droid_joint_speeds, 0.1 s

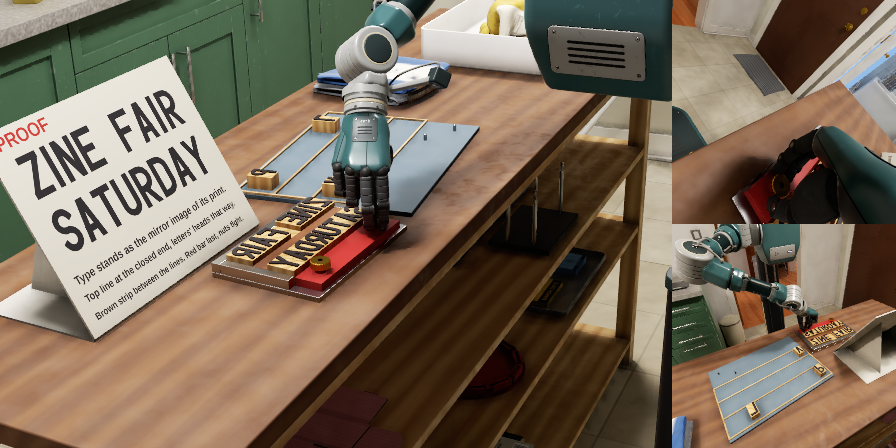R joints 83 39 -118 111 108 -37 -60, 359 -6 36, 0 0 -100, -40 92 0, 21, tips 14 28 125, 24 64 125, 6 64 126, -10 40 66, -21 39 59. Torso joints 783. Base. Camera -291 1236 664, 45 -79 -41, -88 -48 -5

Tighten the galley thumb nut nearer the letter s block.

[0.00, 0.00, 0.00, 0.00, 0.00, 0.00, 0.00, 0.94, 0.008, 0.126, -0.036, -0.009, -0.066, -0.018, 0.000, -0.070, -0.018, 0.000, 0.011, -0.020, -0.002, 0.000, -0.021, 0.000, 0.000, 0.000, 0.00]
